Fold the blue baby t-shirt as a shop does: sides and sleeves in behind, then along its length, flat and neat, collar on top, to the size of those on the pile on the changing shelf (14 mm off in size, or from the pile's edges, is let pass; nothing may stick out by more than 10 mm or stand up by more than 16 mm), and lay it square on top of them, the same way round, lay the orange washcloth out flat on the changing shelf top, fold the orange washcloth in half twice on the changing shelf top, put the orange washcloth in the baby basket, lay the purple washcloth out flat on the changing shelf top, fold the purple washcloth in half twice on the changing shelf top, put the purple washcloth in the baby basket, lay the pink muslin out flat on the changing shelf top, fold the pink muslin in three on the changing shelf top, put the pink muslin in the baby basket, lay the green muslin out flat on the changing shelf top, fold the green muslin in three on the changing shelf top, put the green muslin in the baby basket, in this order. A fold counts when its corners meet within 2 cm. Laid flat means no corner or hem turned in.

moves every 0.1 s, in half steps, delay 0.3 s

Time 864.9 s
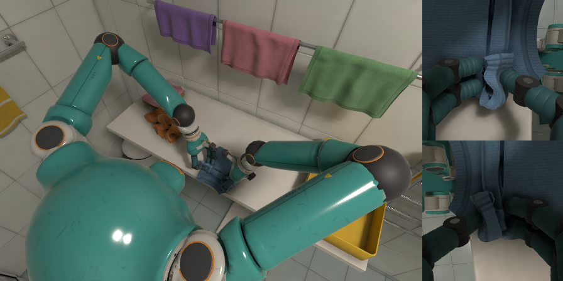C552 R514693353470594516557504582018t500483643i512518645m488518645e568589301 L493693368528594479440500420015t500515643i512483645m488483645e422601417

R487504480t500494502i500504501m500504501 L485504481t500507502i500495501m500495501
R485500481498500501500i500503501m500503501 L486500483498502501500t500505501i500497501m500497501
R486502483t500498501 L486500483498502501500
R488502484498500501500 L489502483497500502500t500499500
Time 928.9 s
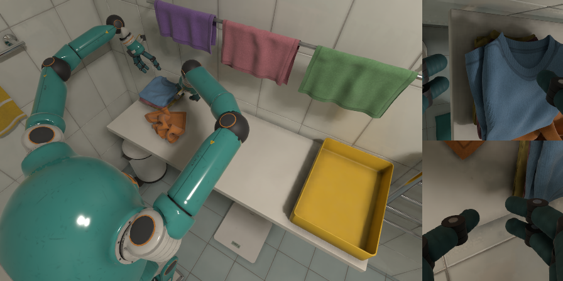C552 R473676450482586548423458548024t500479645i512520647m488520646e513624355 L427673493545589496577459452084t500552646i512452647m488451646e354635438

R461496531505502493500t500501500i500498500m500499500 L493484501488494472500t500505500i500493500m500494500
R459496532505504493500t500506499i500495499m500495499e453490527 L493484501488492469500t500501500i500498500m500498500e465506492
R462496530505504493500t500504500i500497500m500496500 L496484498488492469500t500508500i500491500m500491500
R464498529505504493500t500503499i500497499m500497499 L495488497486492470500t500503500i500499500m500499500
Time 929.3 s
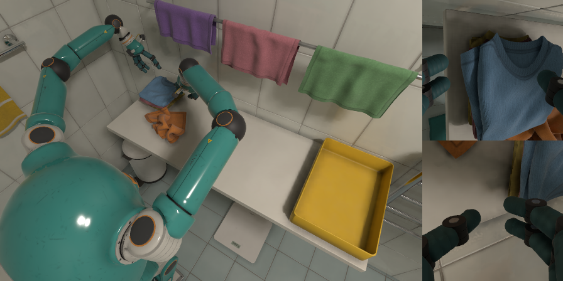C552 R469675454485586549423459548021t500480645i512518647m488519646e507623358 L427671493553584493574449456084t500552646i512451647m488451646e350636438

R467500529505504493500t500499501i500500501m500501501 L493490498486492470500t500507500i500492500m500492500
R467500529505504493500t500501500i500499500m500499500 L494494499485492468500t500504500i500499500m500499500
R468500528503502495500t500505499i500496499m500496499 L493496498485492468500t500507500i500492500m500492500
R470502526t500503500i500497500m500496500 L492498499488492469500t500504500i500499500m500499500
